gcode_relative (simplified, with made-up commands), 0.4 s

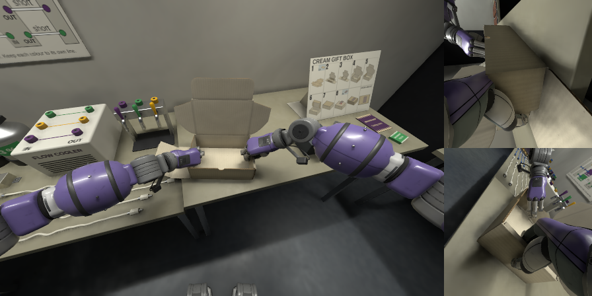R 508 -122 47, 28 4 -96, 1 100 4, 5, tips 15 41 124, 23 62 124, 7 62 124, -10 42 59. L 537 118 34, 81 5 -59, -5 100 2, 13, tips 17 -32 124, 24 -60 125, 6 -60 126, -10 -40 66. Base. Head 0 50. Camera 158 0 521, 64 0 -76, 0 -100 0

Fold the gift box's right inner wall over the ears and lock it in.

T1 G91 G1 X0.5 Y0.1 Z-9.4 A0.0 B0.0 C0.0 S0.0
T1 M100 (thumb) 0.0 5.2 -3.0
T1 M100 (index) 0.5 -2.0 -0.9
T1 M100 (middle) -0.7 -1.6 -1.5
T1 M100 (ring) 0.0 1.1 -1.1
T2 G91 G1 X0.0 Y0.0 Z0.0 A0.0 B0.0 C0.0 S11.9
T2 M100 (thumb) -2.1 -1.8 0.1
